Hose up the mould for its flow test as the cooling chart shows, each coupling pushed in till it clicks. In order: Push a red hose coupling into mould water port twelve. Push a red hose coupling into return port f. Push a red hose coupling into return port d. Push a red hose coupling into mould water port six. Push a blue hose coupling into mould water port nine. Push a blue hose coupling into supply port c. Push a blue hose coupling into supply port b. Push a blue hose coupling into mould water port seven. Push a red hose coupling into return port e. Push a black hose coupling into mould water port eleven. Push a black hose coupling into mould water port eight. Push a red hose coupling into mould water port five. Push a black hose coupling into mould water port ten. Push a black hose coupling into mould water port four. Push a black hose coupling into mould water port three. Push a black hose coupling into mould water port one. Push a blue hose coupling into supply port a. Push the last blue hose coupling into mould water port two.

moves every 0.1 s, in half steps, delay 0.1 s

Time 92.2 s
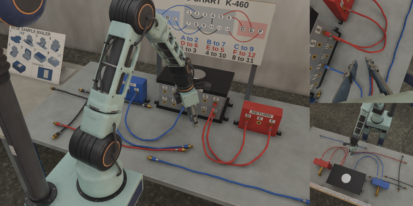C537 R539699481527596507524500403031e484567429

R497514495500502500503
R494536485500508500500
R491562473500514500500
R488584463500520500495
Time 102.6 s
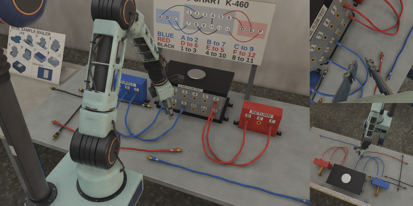C537 R515698487526596508528501404031e471564430

R522532408497542499500
R519540423499532498500
R514536444500520500500
R509524469498510501500
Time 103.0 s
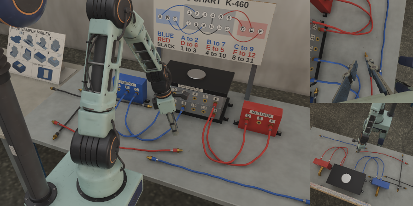C537 R519705470528596501500501400031e471564431

hold
R499502498
hold
hold
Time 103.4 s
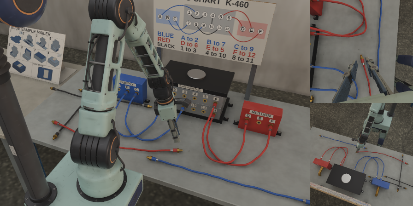C537 R520707467528596499498500400031e471565432

R497524499
R493550499
R489572501499498498500
R488580504501496497500
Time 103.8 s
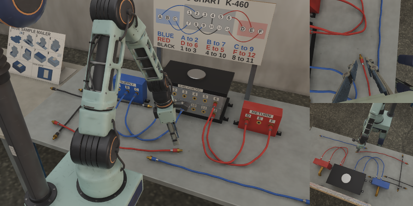C537 R519714467528596499498499400031e471570440

R492566502
R497542499
R499522498
hold
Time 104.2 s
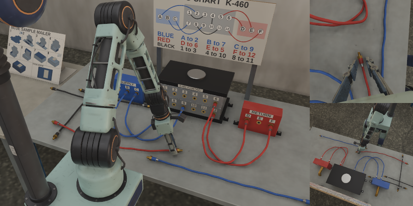C537 R518727467529596499499500400031e471578449

hold
R500502500500498500490
R500502500500498500490
R500504500500500500490
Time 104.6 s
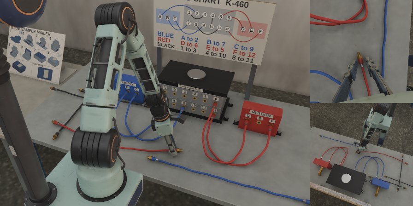C537 R517727467529596500500500400026e470578449

R500502500500500500479
hold
hold
hold
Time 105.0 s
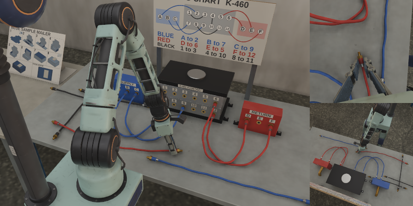C537 R517727467529596500500500400018e470578449

hold
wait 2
R501476502
R503448501
R503416501e508438424
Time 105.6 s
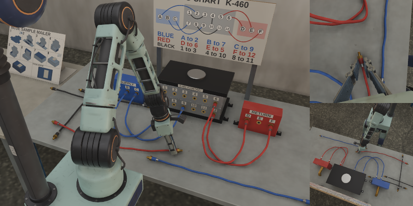C537 R518724467529596500500500400018e470574445

R505396502498498501500e508432406
R532396506498490501500
R560416507498480501500
R590448508501468502500
